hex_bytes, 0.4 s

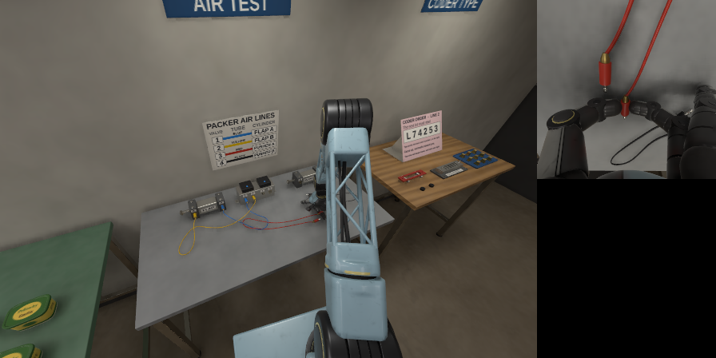R 291 909 759, 13 98 15, -54 -6 84, 9, tips 0 -19 158, 30 115 165, 0 14 160, -30 116 164. Base. Camera 915, 0 65 76, 100 0 0

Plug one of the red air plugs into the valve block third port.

7E080A77D800800800FFF8008008008007EE814800800800800800800800800800
